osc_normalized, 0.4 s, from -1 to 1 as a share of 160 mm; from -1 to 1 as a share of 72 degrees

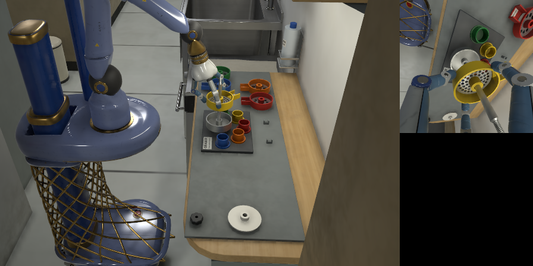R 429 24 1015, 30 -4 -95, 95 -13 30, 84, tips 0 -30 146, 53 29 147, -53 28 147. Base. Camera 433 -1151 1742, -3 80 -60, 100 4 0

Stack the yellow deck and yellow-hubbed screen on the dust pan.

[0.001, -0.002, -0.244, 0.000, 0.000, 0.000, 0.02, 0.000, 0.000, 0.000, 0.000, 0.000, 0.000, 0.000, 0.000, 0.000, 0.000, 0.000, 0.000]
